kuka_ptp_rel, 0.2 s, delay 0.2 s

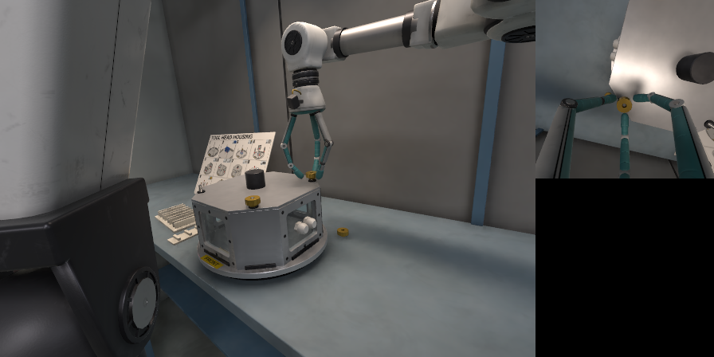R joints 68 64 -68 109 -99 95 -167, 447 -274 181, 0 0 -100, 87 50 0, 37, tips 0 -25 200, 22 12 199, -21 12 199. Torso joints 424. Base. Camera -143 -169 328, 97 1 -25, -2 -99 -10

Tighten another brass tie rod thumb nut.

PTP_REL {A1 -0.02, A2 0.07, A3 0.08, A4 0.10, A5 -0.10, A6 -0.15, A7 0.50}
GRIP(27.7)
SET_thumb({thumb_x 0.0, thumb_y 5.3, thumb_z 0.4})
SET_index({index_x -3.3, index_y -1.6, index_z 0.0})
SET_middle({middle_x 3.7, middle_y -2.1, middle_z 0.6})
